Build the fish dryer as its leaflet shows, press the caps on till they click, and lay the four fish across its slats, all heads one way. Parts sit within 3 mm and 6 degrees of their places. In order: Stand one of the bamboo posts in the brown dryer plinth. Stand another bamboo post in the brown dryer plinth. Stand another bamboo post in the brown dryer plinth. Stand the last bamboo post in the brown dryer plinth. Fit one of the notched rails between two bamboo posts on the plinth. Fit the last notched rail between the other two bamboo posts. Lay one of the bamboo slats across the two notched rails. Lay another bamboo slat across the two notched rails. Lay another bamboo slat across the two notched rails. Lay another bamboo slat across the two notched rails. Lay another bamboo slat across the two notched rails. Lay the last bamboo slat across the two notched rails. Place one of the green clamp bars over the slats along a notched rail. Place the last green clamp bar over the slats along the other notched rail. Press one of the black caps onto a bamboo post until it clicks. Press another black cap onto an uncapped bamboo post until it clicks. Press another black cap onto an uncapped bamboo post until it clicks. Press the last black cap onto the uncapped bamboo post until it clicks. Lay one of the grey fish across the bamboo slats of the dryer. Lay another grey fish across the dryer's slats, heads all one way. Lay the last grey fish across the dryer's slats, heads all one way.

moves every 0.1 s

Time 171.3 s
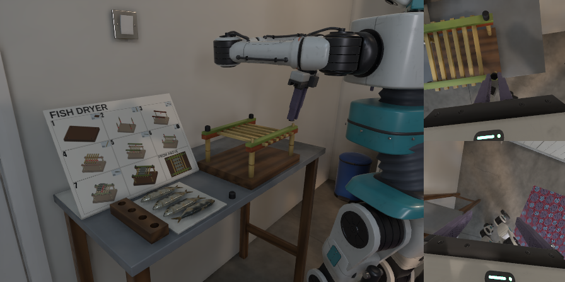C518 R684540537500600499584499446128e754494515 L577561498483597514566501575018e516500471

L506509495
L503509498
L501506499
L500502500
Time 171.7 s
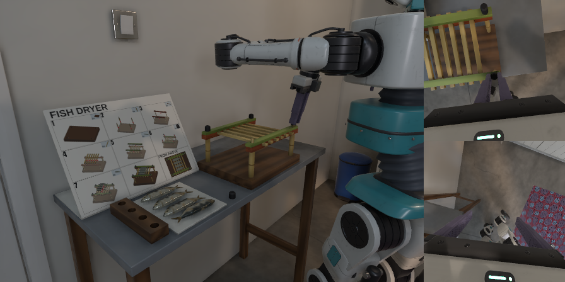C518 R684540537500600499584499446128e754494515 L578564497483597514566501575018e517502472

hold
hold
L499503500
L499505500
L500505500
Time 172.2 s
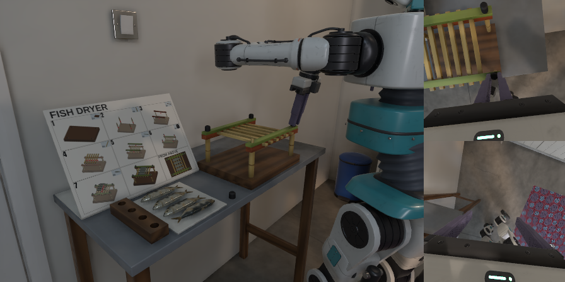C518 R684540537500600499584499445128e754494515 L578565497483597514566501575018e516503472

L500505501
hold
hold
L499500499
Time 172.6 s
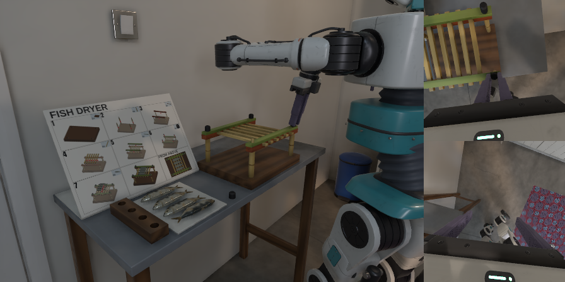C518 R685540537500600499584499446128e754494515 L578565497482597514566501575018e516503472

L499497499
L499496499
hold
L500499500499500501500
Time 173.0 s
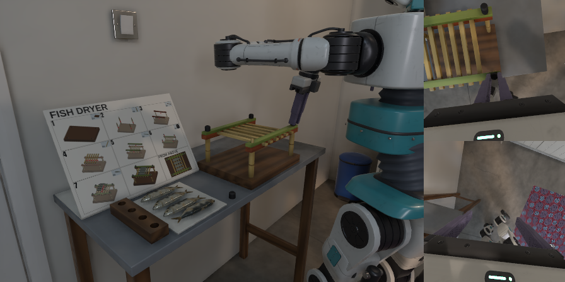C518 R684540537500600499584499445128e754494515 L578564497483597515566500575018e516503471

hold
hold
L499502499
L499504500500500500514
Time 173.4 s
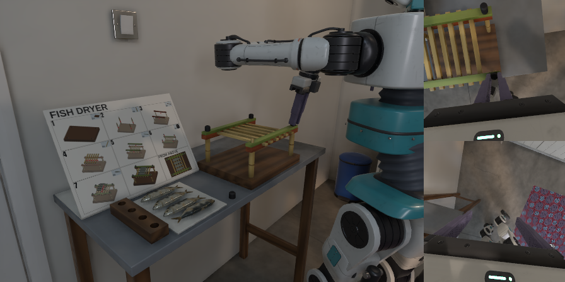C518 R684540537500600499584499445128e754494515 L578565497483597514566501575018e516503472

L499504500
hold
hold
L500499500
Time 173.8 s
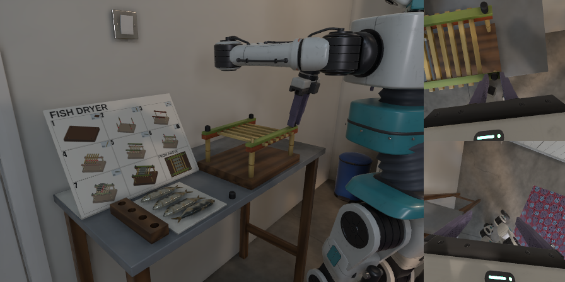C518 R684540537500600499584499446128e754494515 L578566497483597514566501575032e516503471

L500492500
L500485500
L500482500
L500483500
